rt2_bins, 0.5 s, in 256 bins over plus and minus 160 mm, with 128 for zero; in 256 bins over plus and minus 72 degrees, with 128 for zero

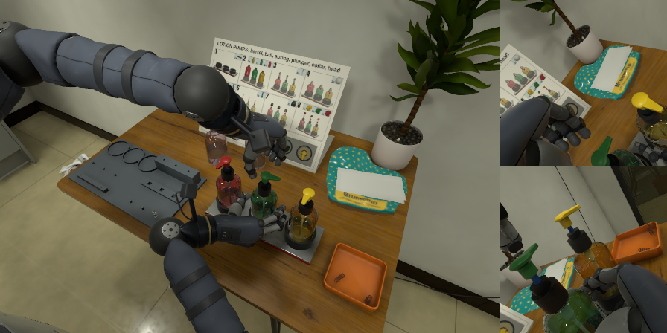R 496 -78 83, 93 -13 -34, -14 -99 0, 72, tips 15 3 124, 23 90 126, 7 90 125, -10 40 66, -21 39 60. L 498 -78 209, 0 0 -100, -86 50 0, 44, tips 15 -17 125, 21 -76 126, 4 -76 125, -13 -76 122, -28 -77 110. Base. Camera 136 -197 604, 64 27 -72, 37 -93 -1

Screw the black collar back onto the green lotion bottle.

0 128 128 128 128 128 128 63 128 128 128 128 128 128 128 128 128 128 128 128 128 128 128 129 128 130 128 128 140 182 128 123 127 128 133 127 128 131 128 128 130 128 128 132 128 128 128 128
